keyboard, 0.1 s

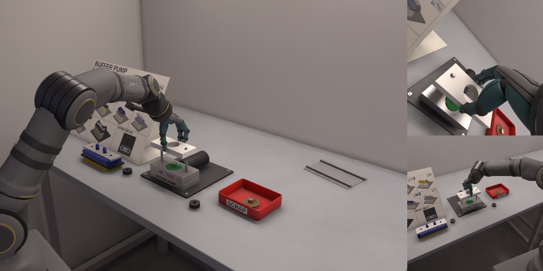R -90 485 1106, -1 100 0, 68 0 73, 51, tips 13 8 105, 19 71 105, 4 72 105. Base. Camera 1459, 0 38 92, 100 0 0

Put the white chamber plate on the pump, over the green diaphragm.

> f13 x15
